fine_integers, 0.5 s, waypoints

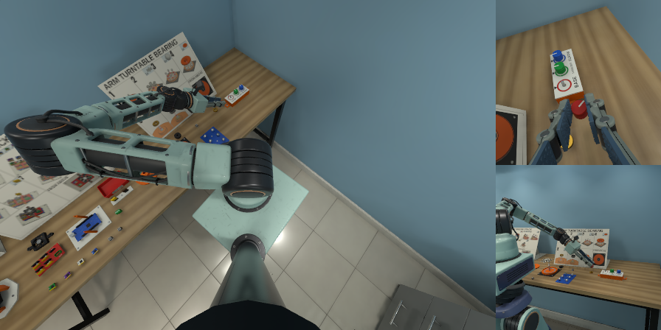R 434 -273 90, -9 -77 -64, -99 11 1, 22. Base. Camera -45 92 734, 23 -28 -93, -78 -63 0
43370,-27274,8983,15871,-17708,7404,2153,0,0,0

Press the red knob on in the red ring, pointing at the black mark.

43479,-28991,9583,19911,-15690,7977,1044,19,56,3
